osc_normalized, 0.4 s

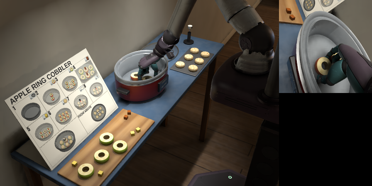R 522 -12 53, 0 0 -100, 71 71 0, 34, tips 15 12 125, 15 77 125, 6 45 63, -10 43 56, -22 41 51. Base. Camera -172 1027 890, 47 -66 -59, -82 -57 -2

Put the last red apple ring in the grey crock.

[0.000, 0.000, 0.000, 0.000, 0.000, 0.000, 0.12, -0.011, -0.100, 0.004, -0.005, 0.102, 0.006, 0.000, -0.003, 0.017, 0.000, 0.000, 0.000, 0.000, 0.000, 0.000, 0.000, 0.000, 0.000]
